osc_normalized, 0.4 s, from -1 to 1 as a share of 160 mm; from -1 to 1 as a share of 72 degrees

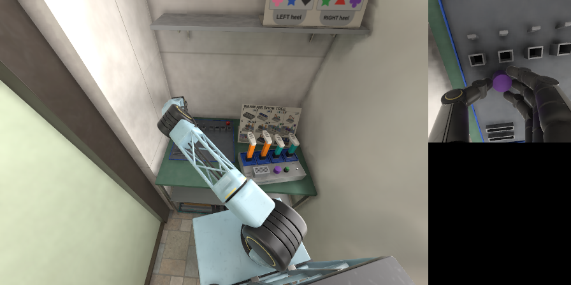R 923 214 46, 3 -4 -100, -44 -90 3, 36, tips 0 -26 174, 30 21 176, 0 34 179, -30 20 176. Base. Camera 15 187 951, 62 -14 -77, -22 -98 0

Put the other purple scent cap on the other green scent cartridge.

[-0.001, -0.006, 0.239, 0.000, 0.000, 0.000, 0.71, 0.000, -0.042, 0.016, 0.000, 0.022, 0.008, 0.000, 0.024, 0.005, 0.000, 0.029, 0.008, 0.000, 0.000, 0.000]
